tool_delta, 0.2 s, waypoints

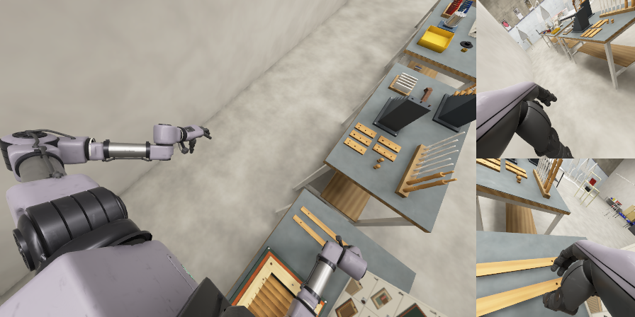R 481 868 -96, -12 99 1, 99 12 6, 40, tips 15 19 124, 23 74 125, 5 74 125, -11 40 66, -27 37 59. L -188 695 384, 0 100 0, -67 0 -74, 96, tips 15 12 123, 26 -105 124, 5 -106 125, -16 -106 122, -40 -102 103. Base. Camera 954, 0 92 40, 100 0 0

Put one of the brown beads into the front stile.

R519503501496499482499t500500500i500500500m500500500r500500500l500500500 L500500500 B500500500
